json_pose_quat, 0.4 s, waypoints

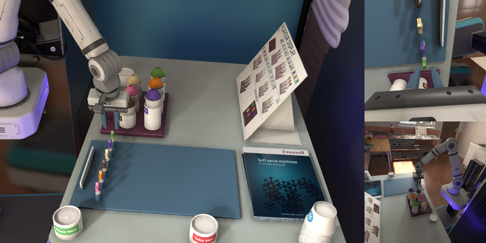R 427 -217 98, 3 18 -98, -99 14 0, 25. Camera 495 -1275 853, 11 81 -57, 99 -10 6
{"arm": {"position": [0.427, -0.217, 0.098], "rotation": [0.068, -0.653, 0.752, 0.059], "gripper": 0.025}}

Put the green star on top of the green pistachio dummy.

{"arm": {"position": [0.429, -0.217, 0.060]}}
